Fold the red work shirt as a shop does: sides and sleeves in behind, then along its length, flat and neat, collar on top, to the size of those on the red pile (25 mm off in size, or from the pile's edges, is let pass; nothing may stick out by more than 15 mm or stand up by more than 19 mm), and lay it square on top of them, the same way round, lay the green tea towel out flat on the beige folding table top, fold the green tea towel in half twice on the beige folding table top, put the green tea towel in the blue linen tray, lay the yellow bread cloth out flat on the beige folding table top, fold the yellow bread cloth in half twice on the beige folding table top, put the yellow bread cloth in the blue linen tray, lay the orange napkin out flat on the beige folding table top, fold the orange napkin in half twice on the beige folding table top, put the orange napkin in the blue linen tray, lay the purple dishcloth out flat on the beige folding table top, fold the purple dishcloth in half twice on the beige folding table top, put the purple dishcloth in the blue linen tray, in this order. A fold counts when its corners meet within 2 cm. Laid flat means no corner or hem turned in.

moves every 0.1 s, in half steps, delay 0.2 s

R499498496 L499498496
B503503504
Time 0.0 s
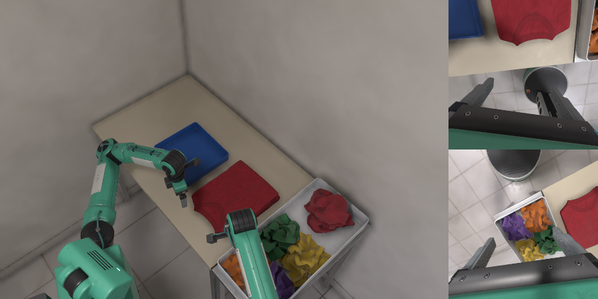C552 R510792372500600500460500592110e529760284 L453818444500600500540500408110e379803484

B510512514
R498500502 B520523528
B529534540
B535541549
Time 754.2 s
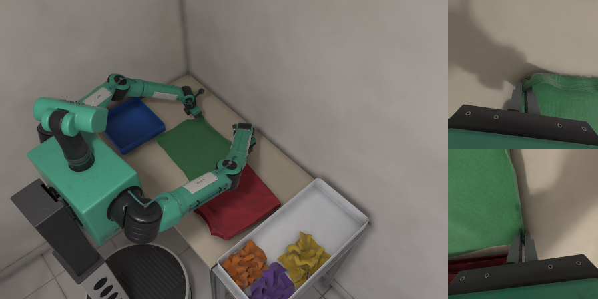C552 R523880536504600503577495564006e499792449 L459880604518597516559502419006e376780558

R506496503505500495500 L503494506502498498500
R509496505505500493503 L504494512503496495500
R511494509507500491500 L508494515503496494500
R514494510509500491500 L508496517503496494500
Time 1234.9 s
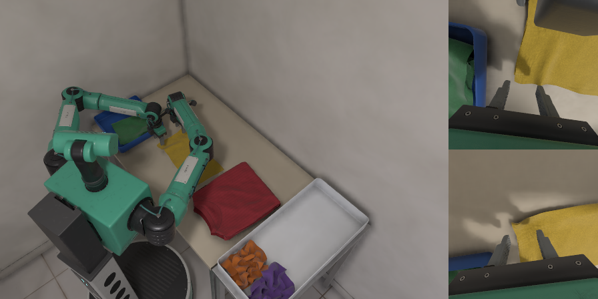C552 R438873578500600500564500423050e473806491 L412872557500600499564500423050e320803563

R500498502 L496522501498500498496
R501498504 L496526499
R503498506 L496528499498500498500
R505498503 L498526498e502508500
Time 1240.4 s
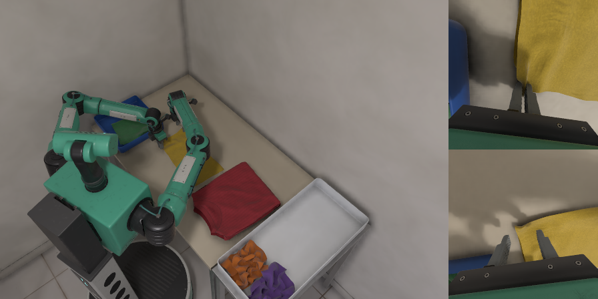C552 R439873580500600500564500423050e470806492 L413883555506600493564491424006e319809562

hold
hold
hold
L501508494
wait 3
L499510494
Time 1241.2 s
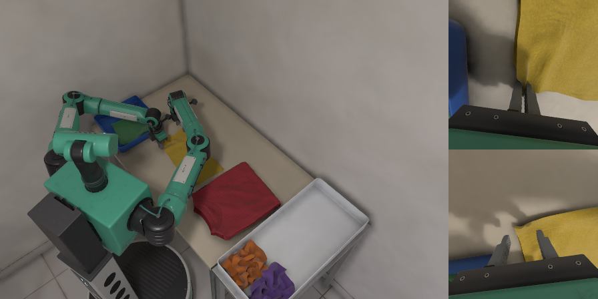C552 R439873580500600500564500423050e470806492 L414883554506600493564490424006e319809562

hold
hold
hold
hold
L499508494
hold
hold
L499510494
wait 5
L499508496498500502490
hold
L499510494
hold
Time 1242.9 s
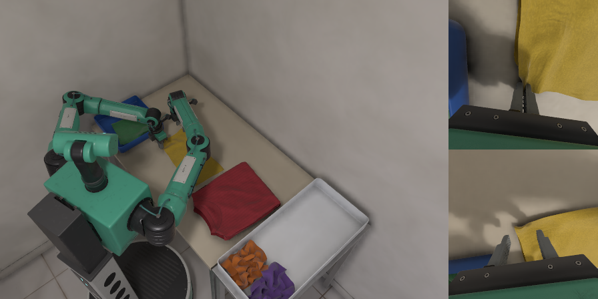C552 R439873580500600500564500423050e470806492 L414883554506600493564490424003e319809562

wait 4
L499506496
L499504496500500502500
L497498496503500504500
L497492496505500505500
L499484496507500507500
L502480498509500507500
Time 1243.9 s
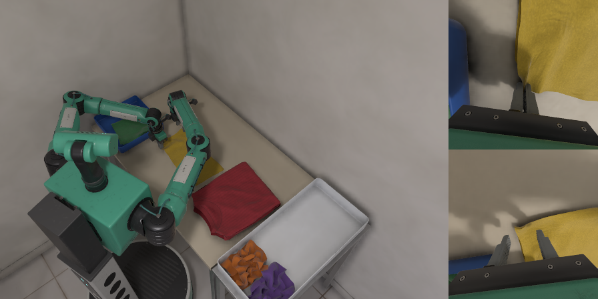C552 R439873580500600500564500423050e470806492 L413882554504600494564493424003e320808562

L502480502507502507500
L505482503505500503500
L507488507502500502500
L509492507
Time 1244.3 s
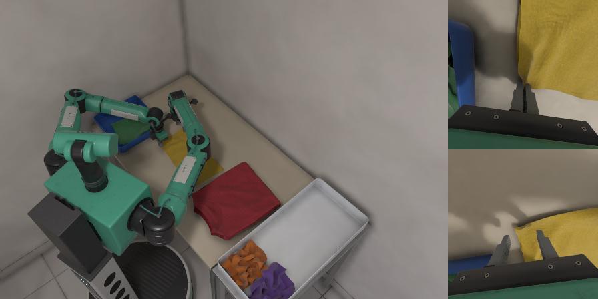C552 R439873580500600500564500423050e470806492 L414879555500600499564499423003e323806563

L509496507
L509500505
L508502503
L504502501
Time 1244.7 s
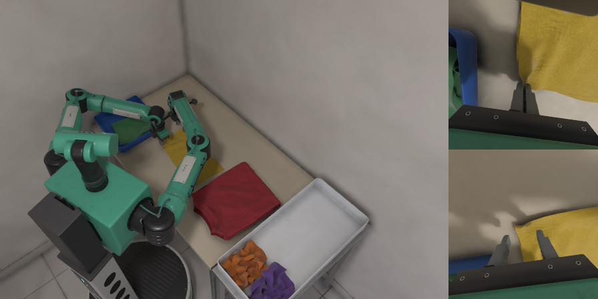C552 R439873580500600500564500423050e470806492 L415878557500600499564499423003e324806563

hold
hold
hold
L502496498
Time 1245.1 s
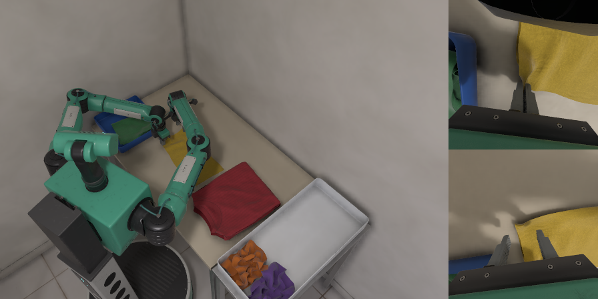C552 R439873580500600500564500423050e470806492 L416879557500600499564499423003e325806563

L502490498
L502484498
L502478498
L501476496
L501478496
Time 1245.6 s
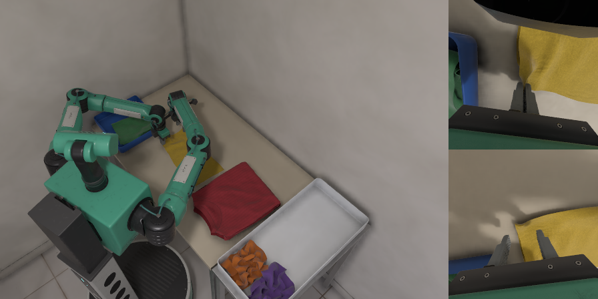C552 R439873580500600500564500423050e470806492 L416877557500600499564499423003e325805563

L502484498
L502488498
L502492498
hold
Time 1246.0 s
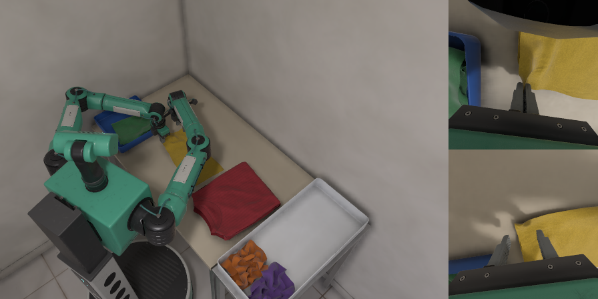C552 R439873580500600500564500423050e470806492 L416873557500600499564499423003e325804563

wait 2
L500500498
L499504496
L499510496
L499514496
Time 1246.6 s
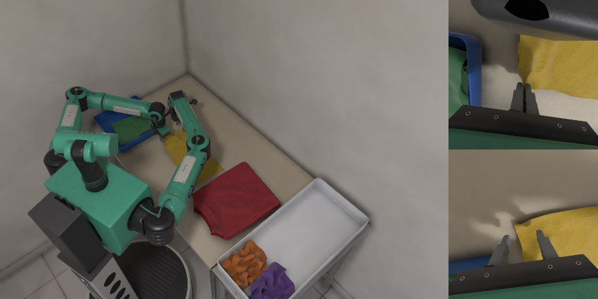C552 R439873580500600500564500423050e470806492 L416873557500600499564499423003e325803563

L497518496
L497522496
L498524498
L498522498
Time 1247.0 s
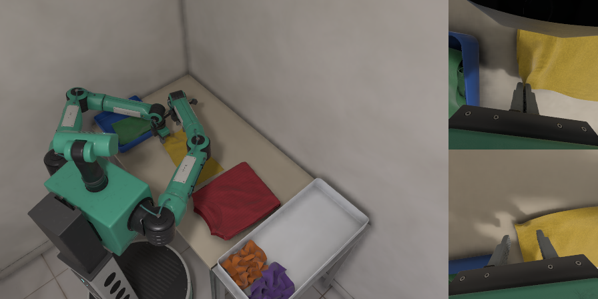C552 R439873580500600500564500423050e470806492 L416876557500600499564499423003e325805563

L498520498
L500516498
L500512498
L500506498
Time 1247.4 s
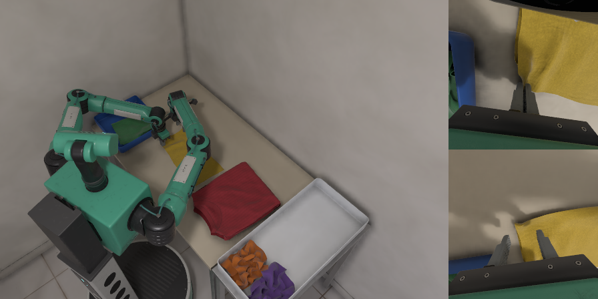C552 R439873580500600500564500423050e470806492 L416881557500600499564499423003e325808563

hold
hold
hold
L500500498
L500502498
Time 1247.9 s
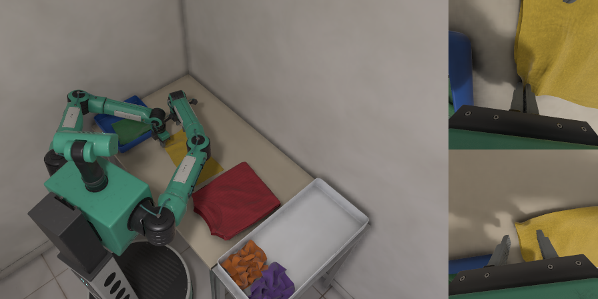C552 R439873580500600500564500423050e470806492 L416883557500600499564499423003e325808563

hold
hold
hold
L500502498
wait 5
L500502498502500502514
L498502500505498503507
L496502503505498503506
L495502505
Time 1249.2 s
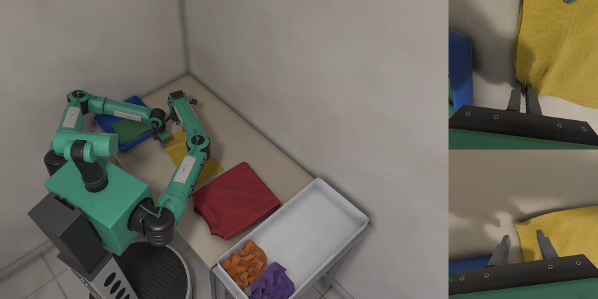C552 R439873580500600500564500423050e470806492 L415883557500600500564500423017e325808563

L495502505502500502506
L495502505
L494502503500500502506
L494502503
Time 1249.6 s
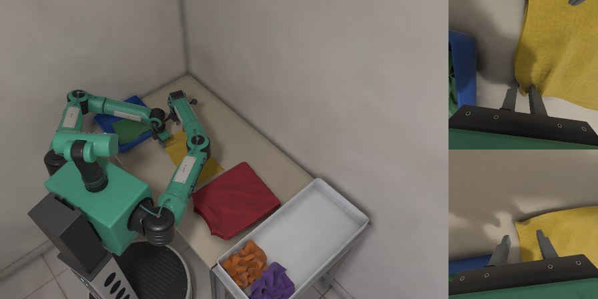C552 R439873580500600500564500423050e470806492 L415883558499600502565502424022e325808563

L494502503500500502506
L495502505
L495502505500500500506
L495502505
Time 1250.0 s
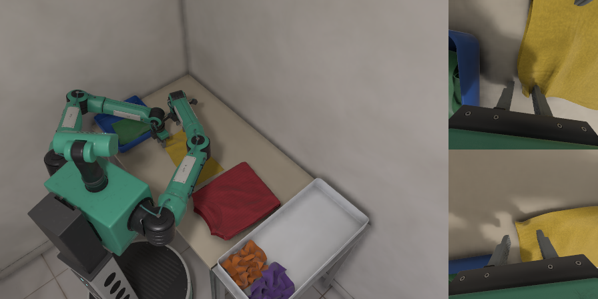C552 R439873580500600500564500423050e470806492 L414883559498600501565502424034e324808563

L494502503502500502506
L495500505
hold
hold
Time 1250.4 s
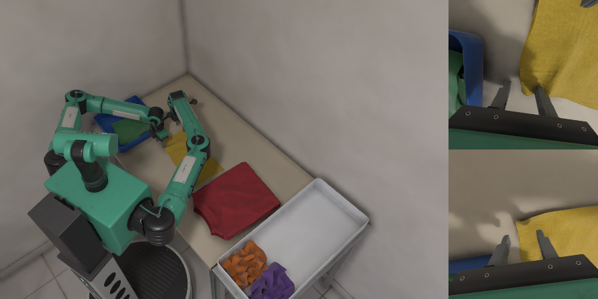C552 R439873580500600500564500423050e470806492 L413883561499600501565502424046e322808562

hold
R500504498500500500497
R498510498498500498491
R495520497495500497500
R494528497495498497500
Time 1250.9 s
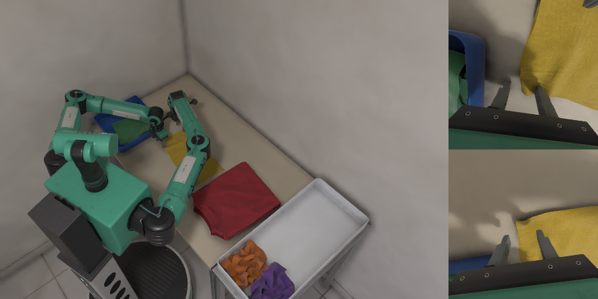C552 R439873580500600500564500423049e470806492 L412883561499600501565502424046e322808562

R497534496497500496500
R497534496
R499524496 L500502498
R499516496500500500503
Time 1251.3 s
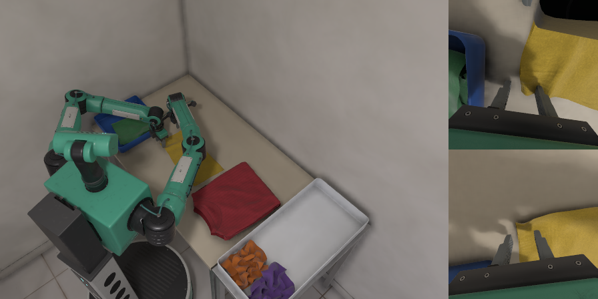C552 R438879580502600497564496424041e464810493 L412883561499600501565502424046e322808562

hold
R499502496500500500496
hold
hold
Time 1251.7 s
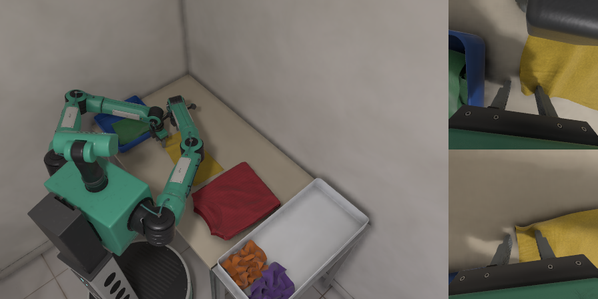C552 R438883580503600497564496423044e463812493 L412883561499600501565502424046e322808562

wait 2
R502502498
R501504496
R501508496
hold
R501510496
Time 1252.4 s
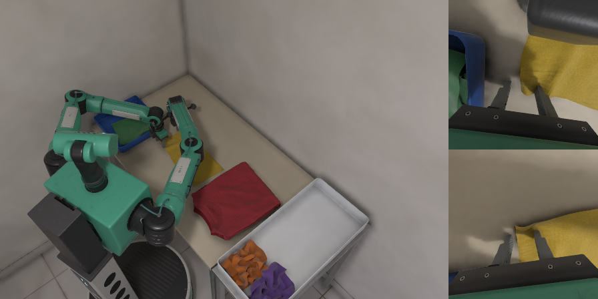C552 R438883580502600497564496423040e463812493 L412883561499600501565502424046e322808562

hold
hold
hold
R501512496
hold
R501510496
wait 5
L500504500498500498500
R501512496500500500500 L500508500493502495500
L500510498493502495500
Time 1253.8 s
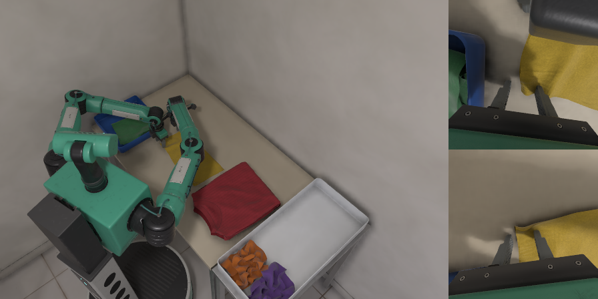C552 R438883580502600498564497423040e463812493 L412883561499600501565502424046e322808562

L500510498
L500510498
L500512498
hold
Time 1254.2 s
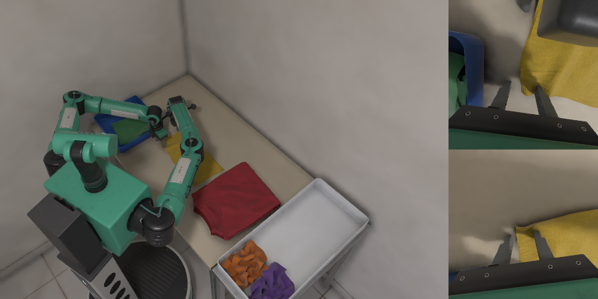C552 R438883580502600498564497423040e463812493 L412883561502600498564497423046e320809562

hold
R501512496498498500496 L500514498498500500495
R503512494 L501514496
R505512493498500500492 L503512494500500500495
R505512491 L505512491
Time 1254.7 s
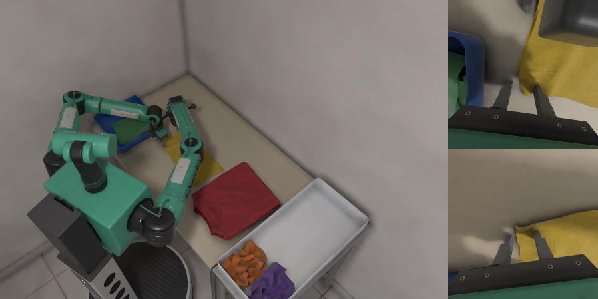C552 R438883580502600498565497424037e463812493 L412883561502600497564497424041e320809562

R507512491500500498496 L505512489498500500495
R507512489 L507512489
R507512491498500500496 L505512489498500500496
R509512489 L506512487
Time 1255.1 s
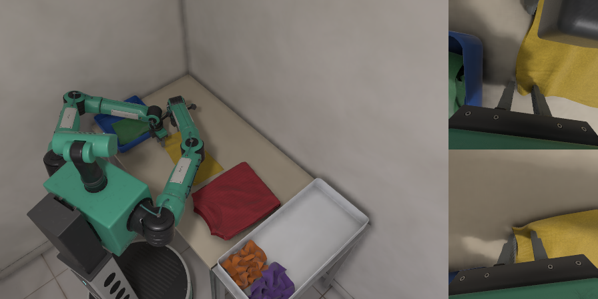C552 R438883580503600498565496424028e464812493 L413883561503600498565496424032e321809562

R507512491498500500496 L505512489498502500495
R507512491 L507512489496502499500
R507512491498500498496 L503512492496500499496
L505512489
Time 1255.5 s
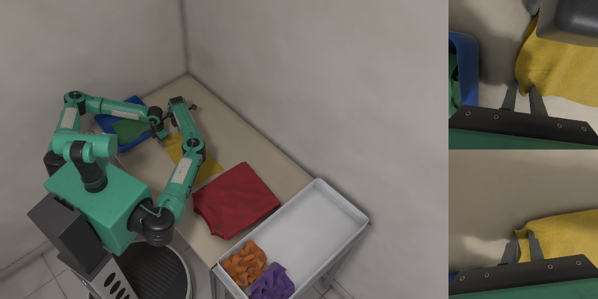C552 R439883579503600497565496424020e465812493 L414883560503600497564496423023e321809562

R505512493498500498497 L507512489496500499494
R507512491 L506512487
R507512491498502498496 L505512489496500499496
R509512491 L507512489494500497500
